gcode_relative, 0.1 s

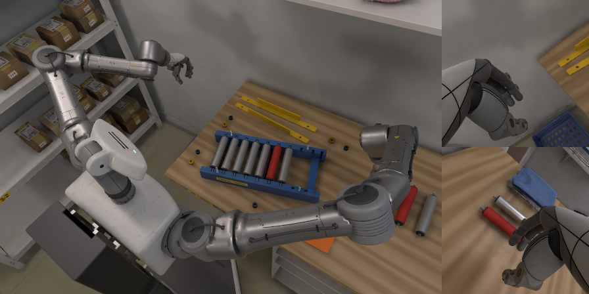R 631 -544 123, -3 15 -99, 10 -98 -15, 41, tips 14 22 134, 26 79 135, 6 79 135, -11 44 71. L 621 322 222, 0 0 -100, -100 0 0, 30, tips 15 -27 134, 26 -74 135, 7 -74 135, -11 -43 71. Base. Camera -41 -505 1103, 41 43 -80, 59 -80 -12

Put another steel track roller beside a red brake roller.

T1 G91 G1 X-4.4 Y22.6 Z0.9 A1.7 B0.5 C1.2 S41.2
T2 G91 G1 X0.0 Y0.0 Z0.0 A0.0 B0.0 C0.0 S30.9
